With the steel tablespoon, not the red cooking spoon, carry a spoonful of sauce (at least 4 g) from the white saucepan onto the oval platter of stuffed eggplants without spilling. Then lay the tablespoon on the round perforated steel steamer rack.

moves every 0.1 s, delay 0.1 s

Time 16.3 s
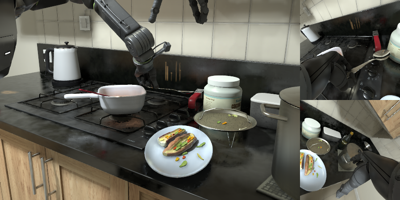C516 R512501400500600500599500516081t513490603i518589604m503589605r489590602l476588586e489449320 L503559491537593500521491403004t515474591i515452592m505463557r492473564l482467546e439475495

L464484522501511490500e410547521
L459486522502509495500
L455488523504506499500
L450491523504504503500e428534492
L446494524505502506500e435521487
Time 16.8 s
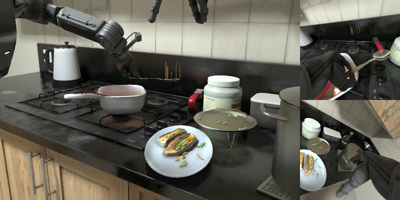C516 R512501400500600500599500516081t513490603i518589604m503589605r489590602l476588586e489449319 L487553500546589495506491401004t515474590i515452593m505463557r492473564l482467546e402493504

L443494525505501509500e443508484
L442493525506500510500r501502501e448496483
L444494523505500510500r501503500e455486483
L447495522505500510500r502503500e459480483
L454495519504500508500r501503500e467477485
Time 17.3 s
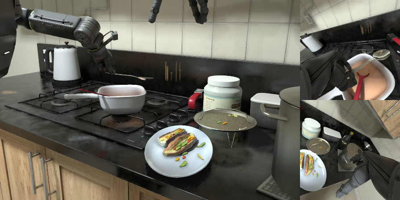C516 R512501400500600500599500516081t513490603i518589604m503589605r489590602l476588586e489449319 L463551511535594500505499400004t515474591i515452593m505463557r493475564l482467546e377497497

L461495515504499507500r500501502e475478486
L472497510503500505500r499499503e484481490
L481497506502500504500e491485494
L489499503
hold
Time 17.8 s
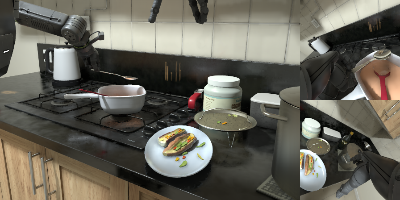C516 R512501400500600500599500516081t513490603i518589604m503589605r489590602l476588586e490449320 L450550517526596504505503400004t515474590i515452593m505463557r493476566l482467546e366488492

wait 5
L500498498
hold
hold
hold
L501502498500499502500
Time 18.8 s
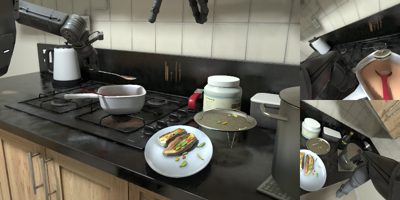C516 R512501400500600500599500516081t513490603i518589604m503589605r489590602l476588586e490449320 L449550517526597505505503400004t515474590i515452593m505463557r493476566l482467546e366487492

L502506498499499504500e515496508
L504513498498498509500e526494514
L506520498497497512500e535494518
L506525498498497512500e537497518
L505526498498498510500e534498515
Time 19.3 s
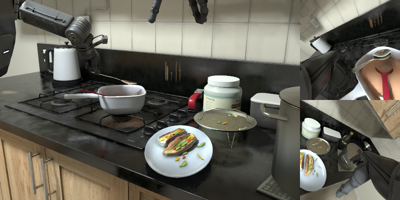C516 R512501400500600500599500516081t513490603i518589604m503589605r489590602l476588586e490449320 L450554517518598503507502400004t515474590i515452593m505463557r493475567l482467546e373486495

L502524498e525498510
L500522498e517502506
L498518499e511503504
L499514499
L499509499
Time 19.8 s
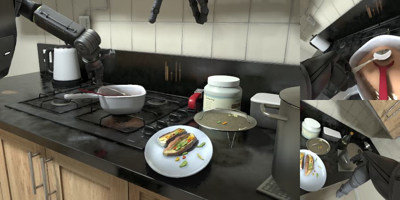C516 R512501400500600500599500516081t513490603i518589604m503589605r489590602l476588586e489450319 L452565517509600502508501400004t515474590i515452593m505463557r493475567l482467546e383486500

L499506499
L499503499
L499500499501499496500r500498498
L495496499507499477500r499498499
L492492498511499458500e460492483
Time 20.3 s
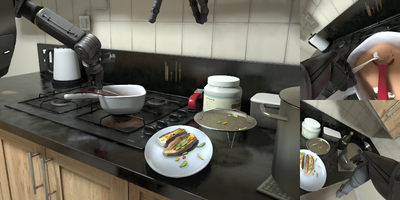C516 R512501400500600500599500516081t513490603i518589604m503589605r489590602l476588586e490449319 L452568517509600502508501400004t515474590i515452593m505463557r493475566l482467546e384486500

L492485495509501462500r499499500
L496479494503501480500
L500479496500501496500r501500501
L502483499499500503500
L501490500
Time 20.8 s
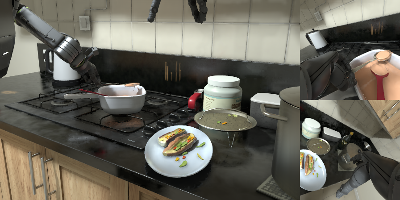C516 R511501400500600500599500516081t513490603i518589604m503589605r489590602l476588586e489449319 L451562517544589510510506401003t515474590i515452593m505463557r492473565l482467546e372483495

L500494499500500502500
hold
L498498498
hold
hold
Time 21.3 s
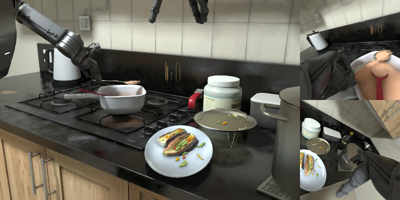C516 R512501400500600500599500516081t513490603i518589604m503589605r489590602l476588586e489449319 L451559517542590510510506401004t515474590i515452593m505463557r493474565l482467546e371482494

hold
hold
hold
hold
hold
